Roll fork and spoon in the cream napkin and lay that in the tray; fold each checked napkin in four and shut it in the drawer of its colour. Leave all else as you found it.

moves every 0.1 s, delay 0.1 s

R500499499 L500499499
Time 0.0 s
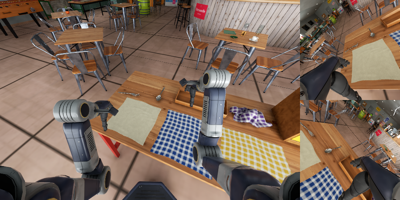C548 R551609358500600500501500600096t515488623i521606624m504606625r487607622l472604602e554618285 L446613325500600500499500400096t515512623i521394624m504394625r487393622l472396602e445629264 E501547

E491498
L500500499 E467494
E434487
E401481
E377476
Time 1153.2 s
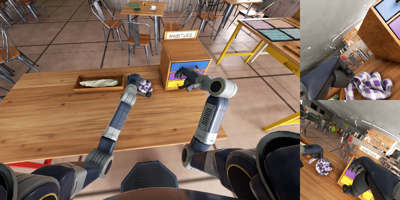C555 R536604355469589532480461590046t515516625i521578626m504577626r487578622l473580609e544627269 L476633385504579562495562422000t514460625i522449626m502450626r487453621l472451609e445626261 E494554

R511497494498499506500i500499500r500499500l500499500 L499482488
R508496496498500505500 L498480488
R505496497498500504500 L497478488501500500500
R502496498498499504500 L496476488
R500496499498499505500t500501500m500499500 L496475488501500500500
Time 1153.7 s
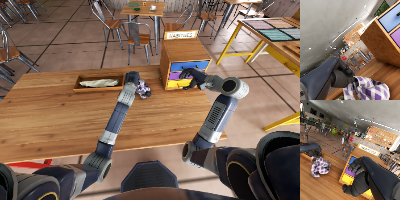C555 R540602353460587528482462591045t515516625i521577625m504577626r487577622l473580609e545626272 L475622379504578562495563422000t514460625i522449626m502450626r487453621l472451609e444627258 E494554

R499497500498499505500 L496475488502500500500
R499496500498499505500 L495474488
R499495499498499505500 L494473488501500500500
R498496499498500504500r500499500l500499500 L494472488502500500500
R498496499498500504500 L494473489502500500500
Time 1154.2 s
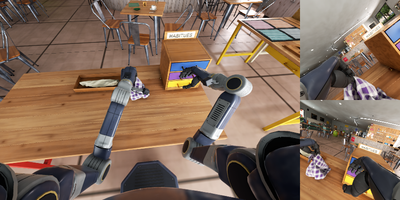C555 R540600353451584524484465592044t515517625i521577625m504576626r487577622l473580609e545625275 L473608373504576564495565424000t514460625i522449626m502450626r487453621l472451609e443627258 E494554

R497495499498499505500 L494472490502500500500
R497495499498499505500 L495473490
R497496499497499505500t500501500i500499500 L495474490502500500500
R497496499497500505500 L495473491
R497495499498500505500 L495473492502500500500
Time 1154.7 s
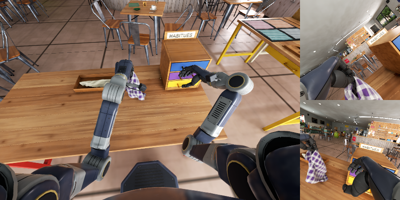C555 R538598353443580519486468594044t515517625i521576625m504576626r487577622l473579609e545624277 L470594368504574567494567426000t514460625i522449626m502450626r487453621l472451609e443626262 E494554

R497495499498499505500 L496471492502500499500
R497495499498499504500m500499500r500499500l499499500 L495470492502500499500
R497496499498500504500 L495470492503500500500
R496496498498500504500l500499500 L495470492503500500500
R496496498499499504500 L496469492503500500500
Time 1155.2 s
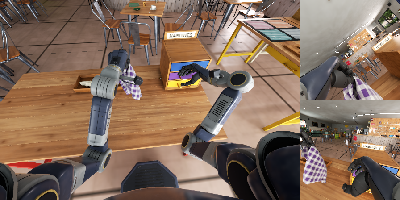C555 R536596353437576516488471595043t515518625i521576625m504575626r487576622l472578609e545623279 L468578364505571570495570429000t514460625i522449626m502450626r487453621l472451609e443623269 E494554

R497496498499499504500t500501500i500499500 L496469493503500500500
R497496499498499504500 L496470493503500500500
R497496499498500504500 L496472492503500500500
R497496499499500503500 L495474493503500500500
R497497499499500503500m500499500r500499500l500499500 L495475494502500499500
